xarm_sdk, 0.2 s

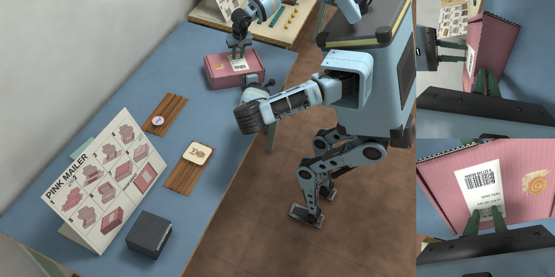R 570 10 891, 4 -4 -100, 72 69 0, 28. L 480 104 858, 66 -67 -36, -25 25 -93, 6. Base. Camera -68 1337 2041, 33 -55 -77, -86 -52 0
right.set_servo_cartesian([569.8, 10.4, 891.2, 180.0, 3.2, 133.9])
right.set_gripper_position(216)
left.set_servo_cartesian([479.9, 104.0, 858.1, -110.8, 0.1, -135.5])
left.set_gripper_position(48)
base.move(0.0, 0.0, 0.0)

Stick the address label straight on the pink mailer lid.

right.set_servo_cartesian([566.6, 13.5, 888.2, 180.1, 3.1, 134.0])
left.set_servo_cartesian([480.3, 104.0, 857.8, -110.8, 0.1, -135.5])
left.set_gripper_position(63)
